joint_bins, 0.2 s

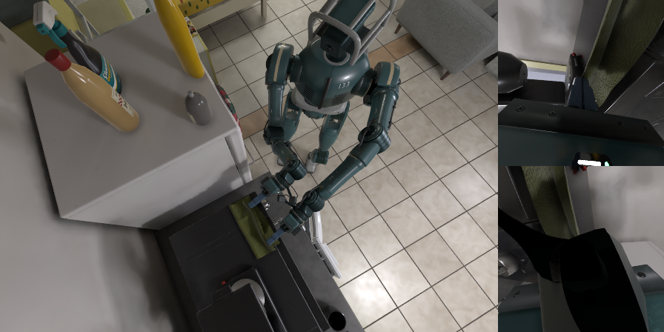R joints 59 -10 -23 76 -46 -90 -45, 670 -159 326, 75 -59 -30, 24 -18 95, 2. L joints 109 -4 -136 42 5 0 44, 776 -59 322, 83 -51 -23, -19 12 -97, 1. Torso joints 450. Camera 785 -69 1215, -27 -16 -95, -29 95 -7

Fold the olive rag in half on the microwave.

123 125 125 134 126 123 129 0 134 139 131 152 126 118 126 0 128
